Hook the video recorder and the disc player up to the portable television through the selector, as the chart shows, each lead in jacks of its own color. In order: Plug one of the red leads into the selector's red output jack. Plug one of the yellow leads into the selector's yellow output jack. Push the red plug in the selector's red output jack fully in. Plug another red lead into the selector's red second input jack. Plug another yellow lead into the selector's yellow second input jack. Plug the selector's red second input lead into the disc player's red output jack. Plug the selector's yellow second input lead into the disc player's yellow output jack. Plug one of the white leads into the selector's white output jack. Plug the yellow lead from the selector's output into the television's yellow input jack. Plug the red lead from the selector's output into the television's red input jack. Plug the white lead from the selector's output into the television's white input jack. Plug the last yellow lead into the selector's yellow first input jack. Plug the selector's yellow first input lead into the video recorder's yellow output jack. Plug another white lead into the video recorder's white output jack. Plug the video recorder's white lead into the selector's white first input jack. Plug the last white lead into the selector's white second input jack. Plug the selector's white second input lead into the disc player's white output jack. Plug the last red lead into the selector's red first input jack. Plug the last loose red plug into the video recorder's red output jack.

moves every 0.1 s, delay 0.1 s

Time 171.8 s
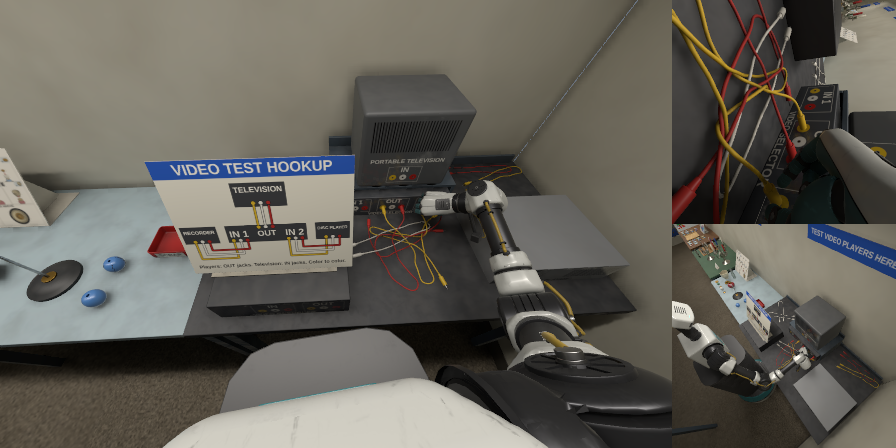C553 R576653381497577564400500495010t515530624i515565625m507544568r490542559l478541554e590610276 E491552

R499501498501500500500i500499500m500500502r500498503l501499503
R499502498503500500500m500500502r500499503
R499502498504501500500m500500502l500500502
R499502498m500500502r500501501
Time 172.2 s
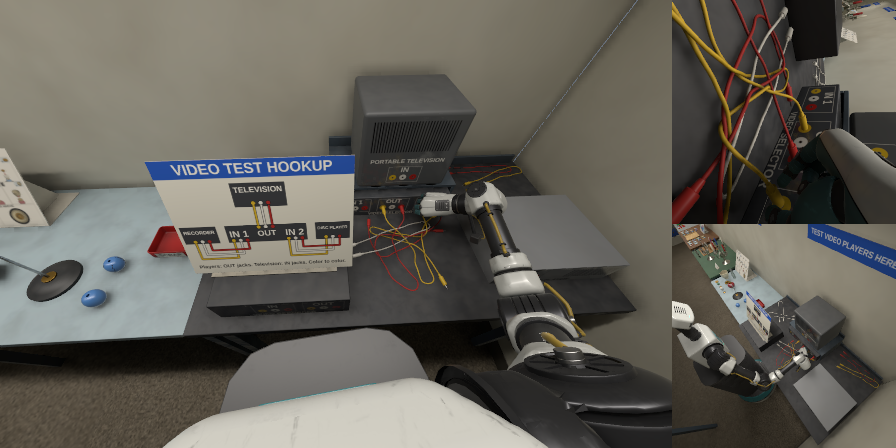C553 R576654381497576565400500495010t515529624i515565625m506544571r490539564l479539558e590610275 E491552

R499501498502500500500m500500502r500501501l500500501
Rr500501501
R500498499m500500501
Rr500500501
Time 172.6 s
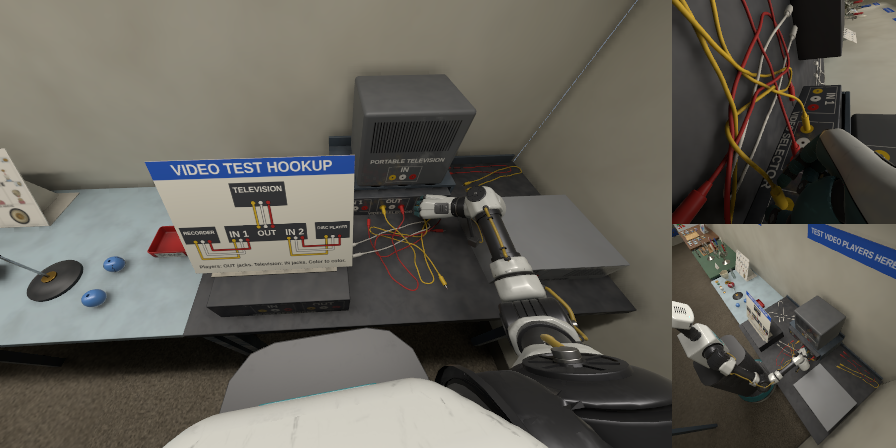C553 R576655381497574567400500496010t515529624i515564625m506544573r490540565l479539560e590611274 E491552

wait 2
R500497498
R501497498
R501497498
hold
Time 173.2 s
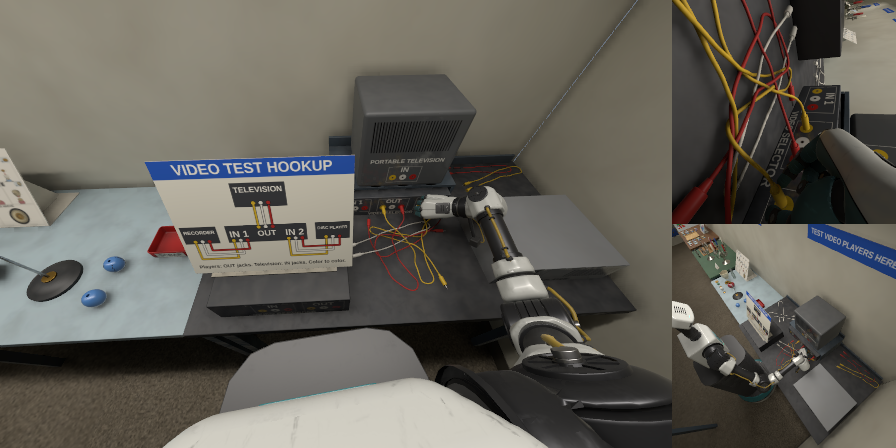C553 R577655381497574567400500496010t515529624i515564625m506544574r490540566l479539560e591610274 E491552

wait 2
Rt500505500i500495500
hold
Rt500505500i501495500
Rt500504500i501494500
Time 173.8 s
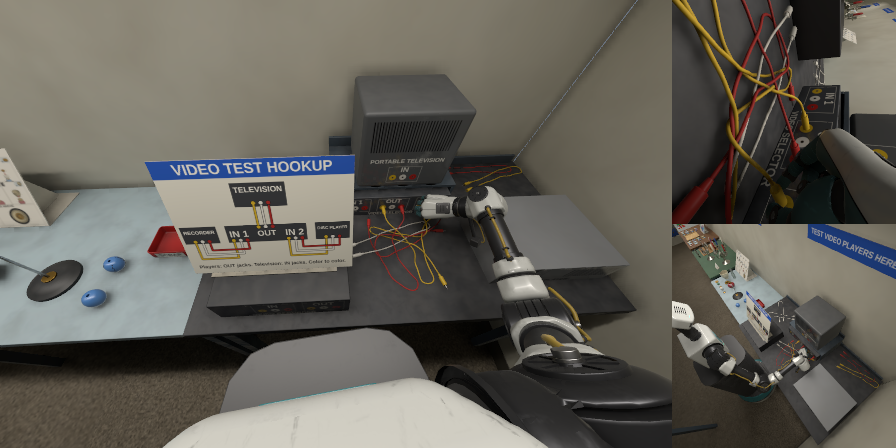C553 R577655381497574567400500496005t515533624i515561626m506544574r490540566l479539560e591610273 E491552

Rt500504500i500499500
Rt500502499i500497499
Rt500506498i501492497m500500499r500500499l500500499
Rt501511496i502487495m500500497r500500497l500500497
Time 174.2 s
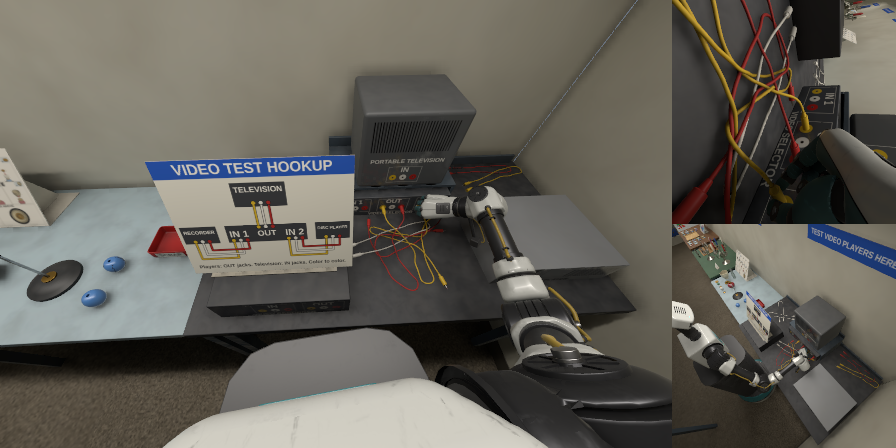C553 R577655381497574567400500496002t515535625i516560626m506544574r490540566l479539560e591610274 E491552

Rt501512496i502486495l501500497
Rm500500497r500500497l501501497
Rm500500497r500500497l501501497
Rm500500497r500500497
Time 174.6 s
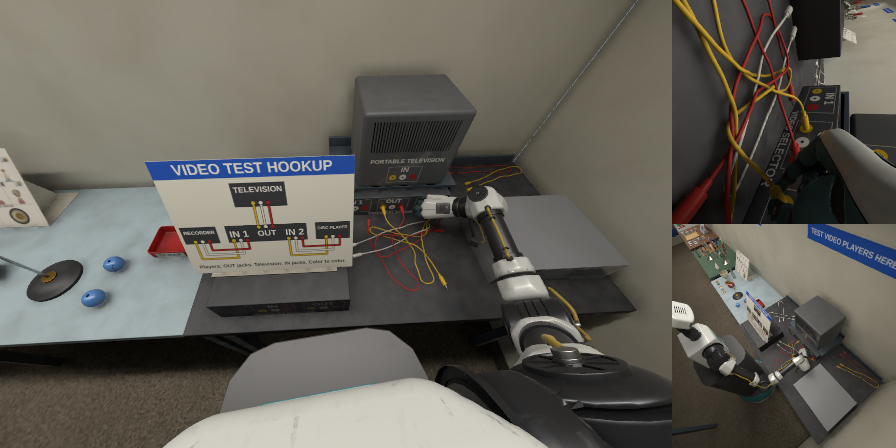C553 R577655381497574567400500496000t515536624i516558625m506544570r490540562l479540556e591610274 E491552

Rm500500497r500500497l500500498
hold
Rt502512496m500500497r500501497l500500498
Rt502514495i503485494m500500497l500501498
R499498500t502516494i503483493m500500497
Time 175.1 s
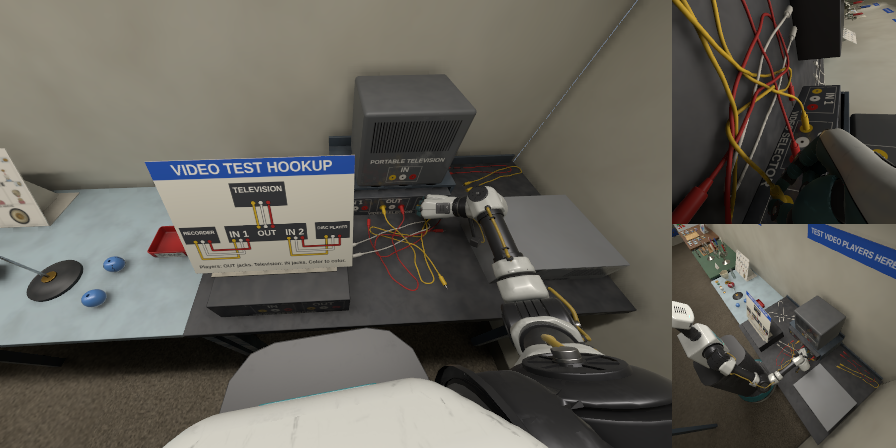C553 R577655381497574567400500496000t515536624i516558625m507545566r491541558l479540553e591610274 E491552

R499497501m500500497r499501499
R499497502t502516494i503483493l500501499
R499496503r499501499
R499497504
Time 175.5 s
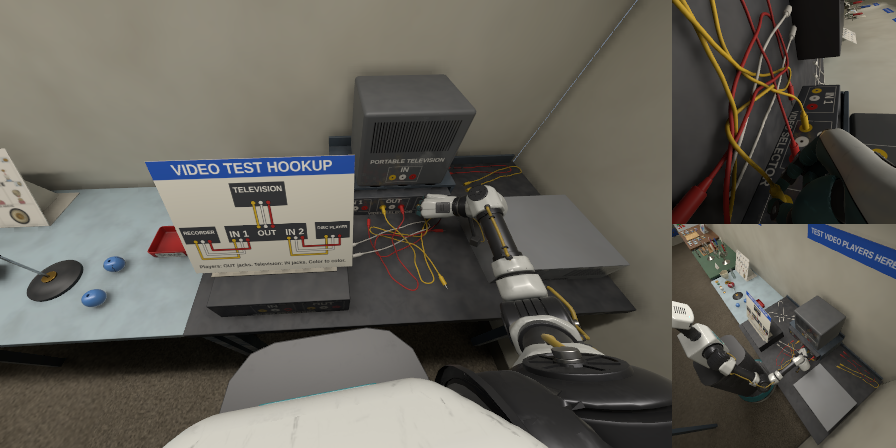C553 R577654381497574567400500496000t516536624i517558625m507545563r490542557l479541551e591610274 E491552

R499497504
R499498505
R500498506
hold
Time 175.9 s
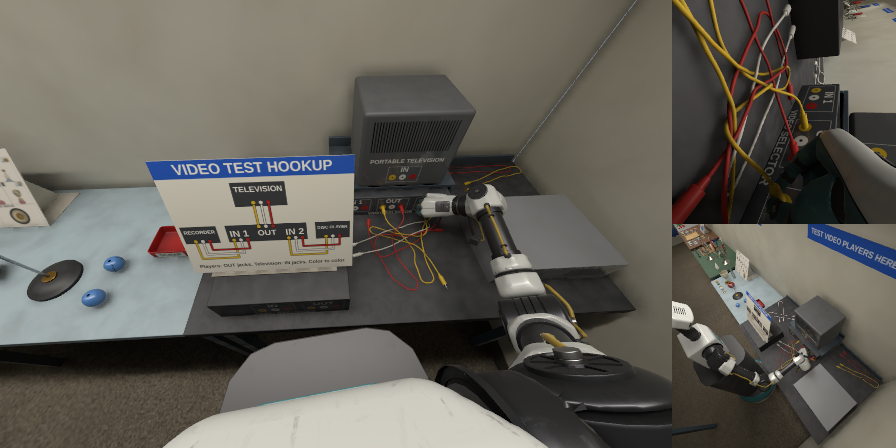C553 R577654382497574567400500495000t517537624i517558625m507545563r490542556l478542551e590610276 E491552

hold
hold
R499497505
R498497506
hold
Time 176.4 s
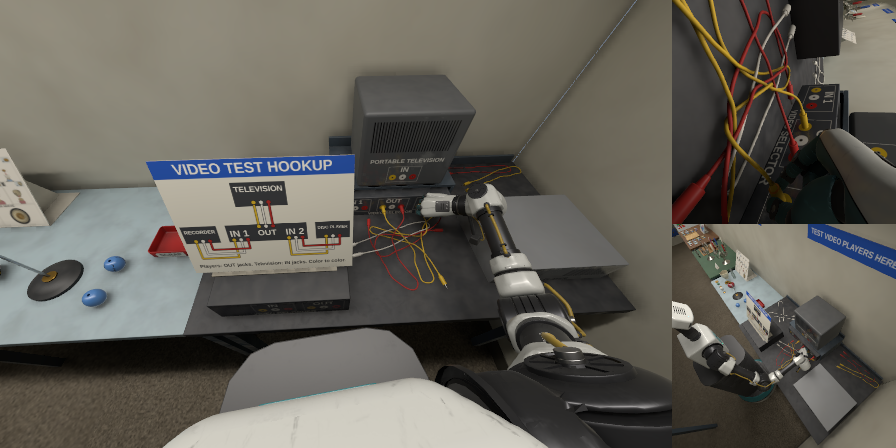C553 R577654382497574567400500495000t517537624i517558625m507545563r490542556l478542551e590610276 E491552

R498498506
hold
R499498505
hold
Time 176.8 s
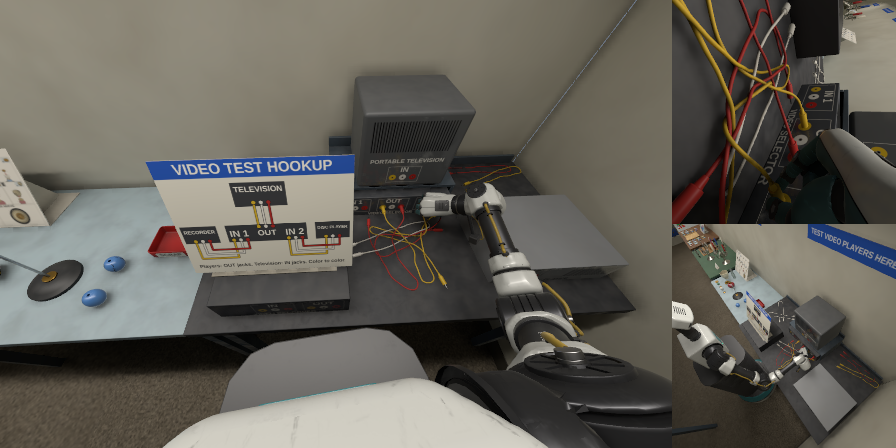C553 R576654383497574567400500495000t518536624i517558625m507545563r490542556l478542551e589610277 E491552

hold
hold
hold
R499497504
R498497505
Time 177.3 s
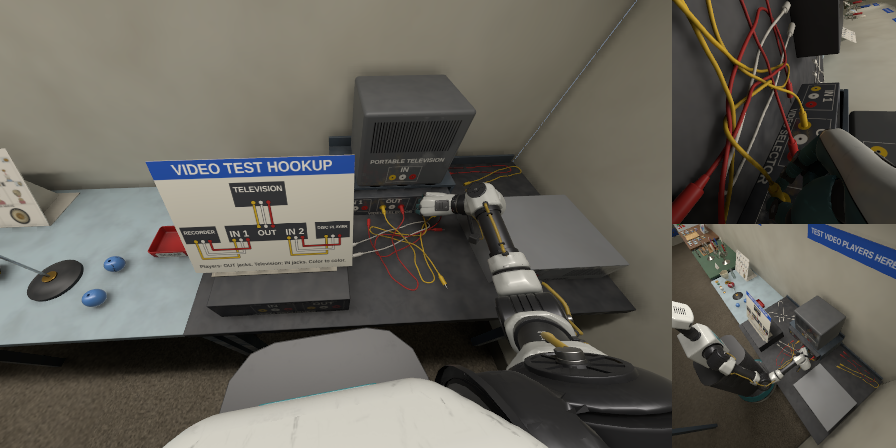C553 R576654383497574567400500495000t518536624i517558625m507545563r490542556l478542551e589610277 E491552

Rt498516494r500501499
hold
R499498504
hold
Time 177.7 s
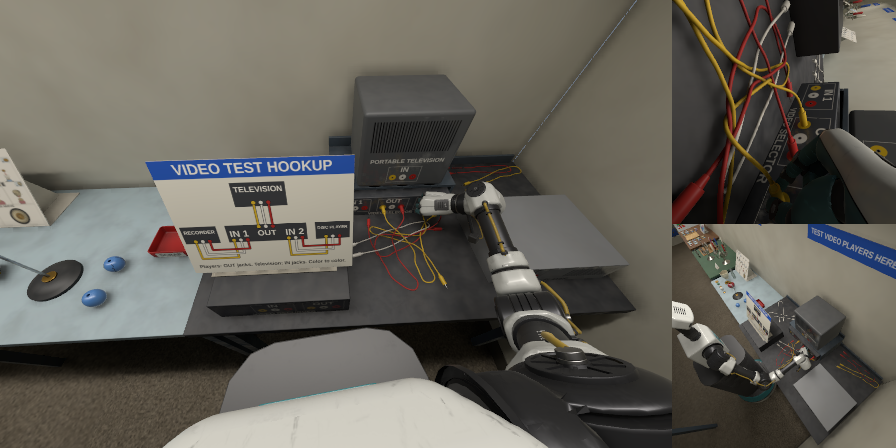C553 R576654384497574567400500495000t517536624i517558625m507545563r490543556l478542551e589610277 E491552

hold
R499497502
R499498500
R499498499
R499498497
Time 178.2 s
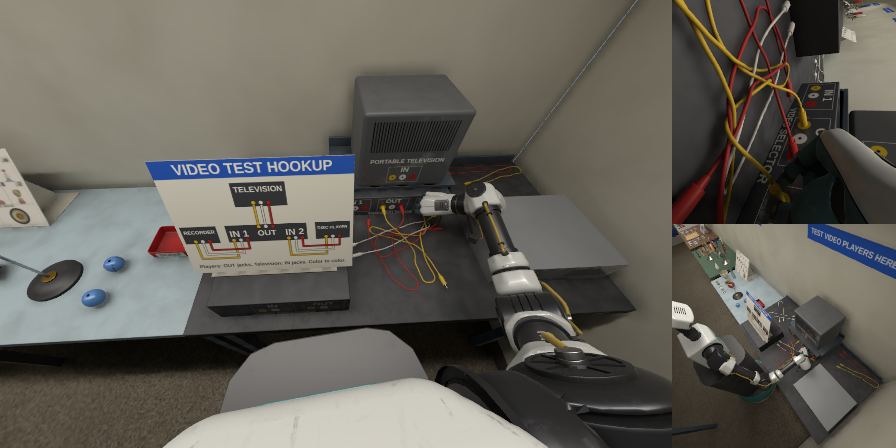C553 R576654383497574567400500495000t517536624i517558625m507545563r490543556l478542551e589610277 E491552

R499498496
R499498495
hold
hold
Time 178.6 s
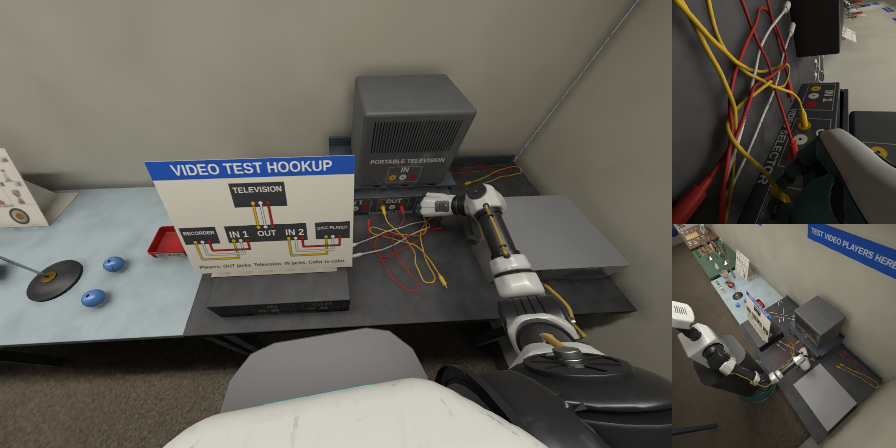C553 R576654382497574568400500496000t515536624i517558625m507545562r490543556l478542551e590610275 E491552

hold
R499498498
hold
hold
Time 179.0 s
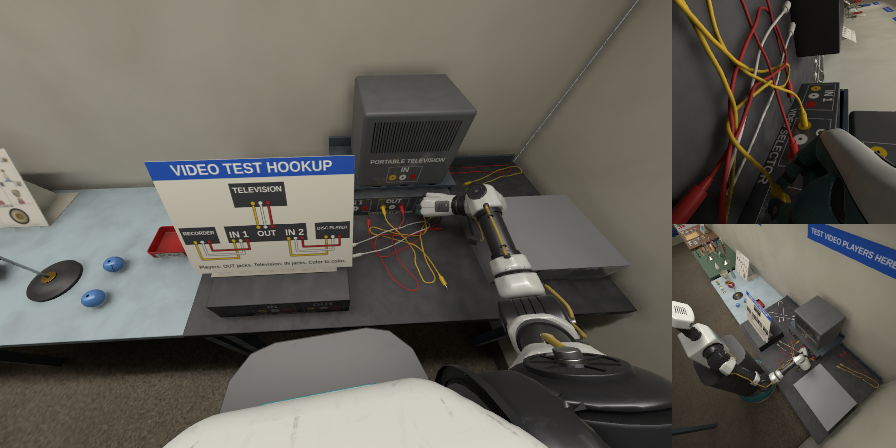C553 R576654382497574568400500496000t515536624i517558625m507545562r490543556l478542551e590610275 E491552

hold
Rt501510497i501489497
Rt500502500i500498500
Rt500498500i500501500
Rt500497499i500503499
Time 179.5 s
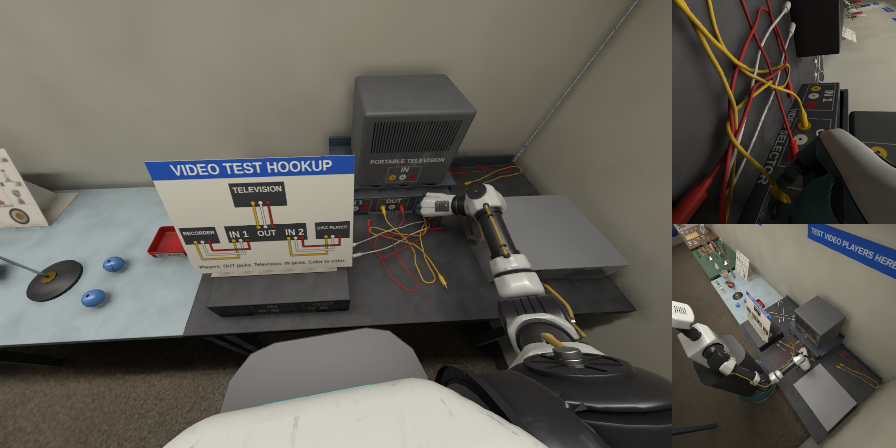C553 R576654382497574567400500496001t515536624i517559626m507545562r490543556l478542551e590610275 E491552

Rt500496499i500504499
Rt500497500
Rt500497500m500499504r500498502l500499501
Rt500498501i499501501m500499506r500498506l500498505
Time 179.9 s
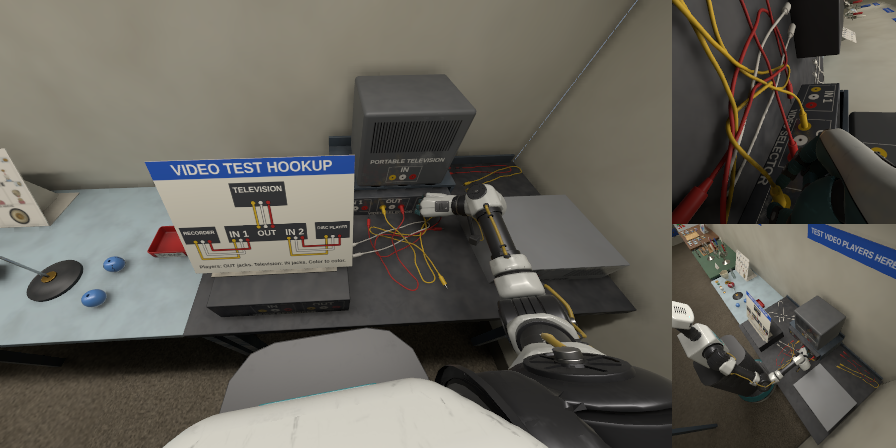C553 R576654382497574567400500496007t515532623i517563625m507545562r490543556l478542551e590610275 E491552

Rm500500507r500500505l500499504
Ri499501500m500500502r500500503l501498504
Rt500499500m500499504r500500502l501499504
Rm500499504r500500502l501499504
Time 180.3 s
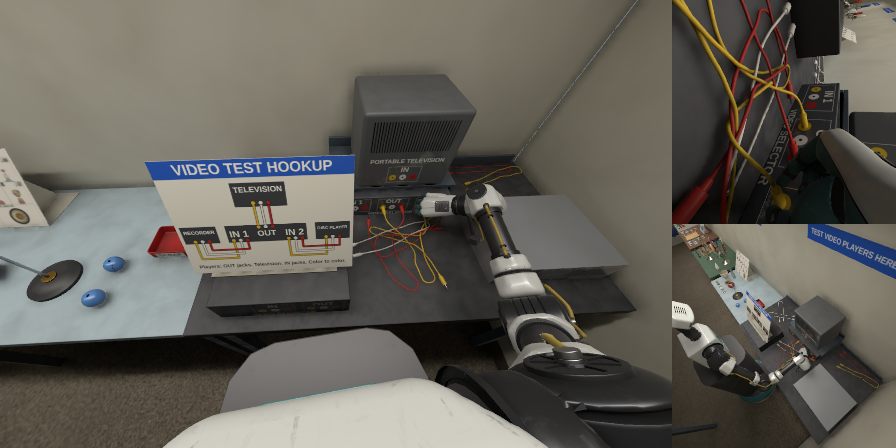C553 R576654382497574567400500496010t515530624i516564626m507544569r490541561l478540555e590610275 E491552

Rm500500504r500500502
R499497499r500500502
R499490496500501500500r500500502
R500481492500503500500
